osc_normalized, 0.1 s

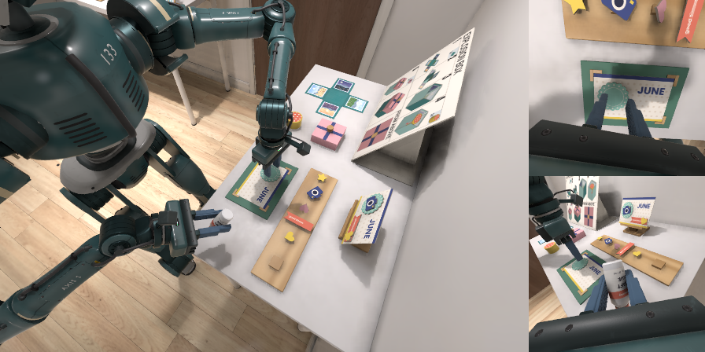R 389 -29 104, 58 70 -42, 77 -64 0, 29. L 398 190 52, 0 0 -100, -16 -99 0, 32. Base. Camera 589 -162 634, -28 46 -84, 86 50 -2

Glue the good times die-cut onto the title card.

[0.000, 0.000, 0.000, 0.000, 0.000, 0.000, 0.50, 0.051, -0.036, 0.017, 0.000, 0.000, 0.019, 0.42, 0.000, 0.000, 0.000]
